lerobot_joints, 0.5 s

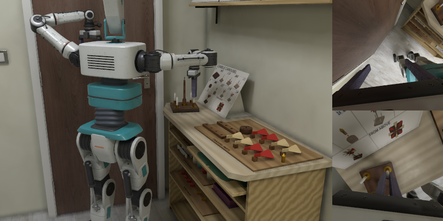R joints 90 46 -93 87 -90 88 124, 519 -269 957, 0 -1 -100, -99 -13 0, 12. L joints 17 125 16 124 137 -96 37, 262 326 1198, 0 0 -100, 0 -100 0, 128. Torso joints 407. Base. Camera -1441 -1078 1492, 85 44 -29, 46 -89 -1
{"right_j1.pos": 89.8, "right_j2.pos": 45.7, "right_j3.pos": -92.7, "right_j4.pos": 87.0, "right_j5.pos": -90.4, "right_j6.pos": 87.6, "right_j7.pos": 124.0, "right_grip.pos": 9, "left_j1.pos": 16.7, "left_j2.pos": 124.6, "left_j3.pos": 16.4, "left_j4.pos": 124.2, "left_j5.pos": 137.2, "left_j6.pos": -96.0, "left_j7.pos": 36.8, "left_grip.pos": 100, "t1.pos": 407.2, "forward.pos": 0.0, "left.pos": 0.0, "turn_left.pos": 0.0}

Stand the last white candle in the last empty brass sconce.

{"right_j1.pos": 89.1, "right_j2.pos": 45.7, "right_j3.pos": -92.9, "right_j4.pos": 86.9, "right_j5.pos": -90.9, "right_j6.pos": 86.9, "right_j7.pos": 123.9, "right_grip.pos": 0, "left_j1.pos": 16.7, "left_j2.pos": 124.6, "left_j3.pos": 16.4, "left_j4.pos": 124.2, "left_j5.pos": 137.2, "left_j6.pos": -96.0, "left_j7.pos": 36.8, "left_grip.pos": 100, "t1.pos": 407.2, "forward.pos": 0.0, "left.pos": 0.0, "turn_left.pos": 0.0}
